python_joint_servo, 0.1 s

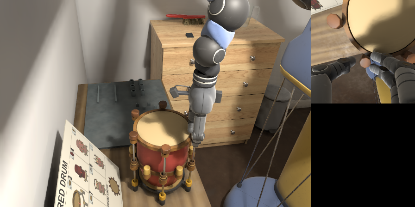R joints 127 -3 -130 108 -40 24 -51, 641 150 273, 0 0 -100, -34 -94 0, 32, tips 0 -28 177, 15 27 178, -15 27 178. Torso joints 743. Base. Camera 889 672 782, -19 -79 -58, -98 21 3
arm.servo_j([2.222, -0.059, -2.271, 1.887, -0.697, 0.420, -0.893])
arm.gripper.move(0.032)
arm.move_thumb(0.000, -0.028, 0.177)
arm.move_index(0.015, 0.027, 0.178)
arm.move_middle(-0.015, 0.027, 0.178)
torso.move(0.743)
base.move(0.000, 0.000, 0.000)

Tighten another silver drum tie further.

arm.gripper.move(0.023)
arm.move_thumb(0.000, -0.026, 0.176)
arm.move_index(0.015, 0.025, 0.177)
arm.move_middle(-0.015, 0.025, 0.177)
